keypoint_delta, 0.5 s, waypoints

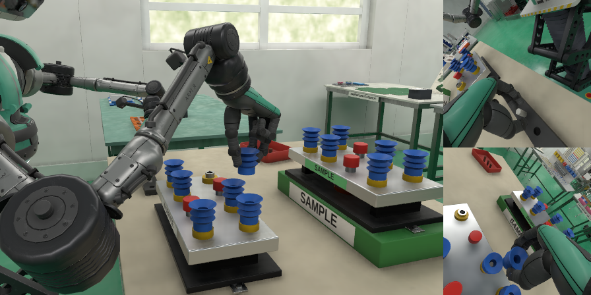R 43 197 679, -1 100 0, 68 1 74, 30, tips 14 23 124, 23 67 125, 5 68 125, -10 43 56, -22 42 51. L -206 331 1036, -1 100 -7, 2 7 100, 24, tips 15 -27 124, 24 -66 126, 6 -66 125, -10 -40 66, -21 -39 59. Base. Camera 373, 0 26 97, 100 0 0

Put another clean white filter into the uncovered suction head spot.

R501499500508501509490501489t504536487i498478492m500482493r500500500l501499500 L500500500500499486501501513t500493500i500510500m500507500r500500500l500500500
